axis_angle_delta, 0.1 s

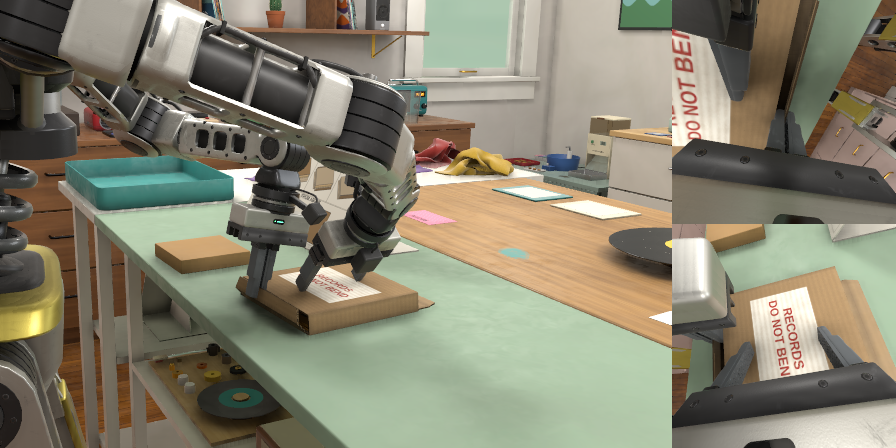R 439 143 46, -14 65 -75, 98 22 0, 90. L 326 158 33, -22 -5 -97, -95 -22 22, 2. Base. Camera 37 -927 402, 35 91 -23, 94 -35 2

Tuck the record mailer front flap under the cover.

right position: -0.2 -0.2 -1.6; rotation: -0.99 -0.01 0.12 1.3
left position: -0.1 -0.1 -0.8; rotation: -0.20 0.98 0.00 9.9
